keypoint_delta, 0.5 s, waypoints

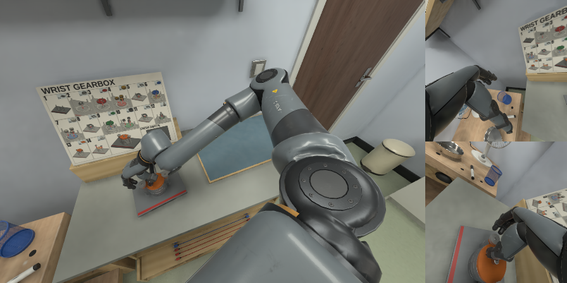R -267 505 279, 0 100 1, -100 0 -6, 43, tips 17 17 124, 26 76 125, 6 76 125, -13 40 66. L -438 168 120, 0 100 0, 88 0 -47, 96, tips 17 13 122, 29 -106 123, 6 -107 125, -18 -107 121. Base. Head -38 45. Camera 600, 0 71 71, 100 0 0

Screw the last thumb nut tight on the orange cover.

R499501500484500496519500504t500508500i498487500m500490500r500500500 L500500501500500499500500501 B500500500
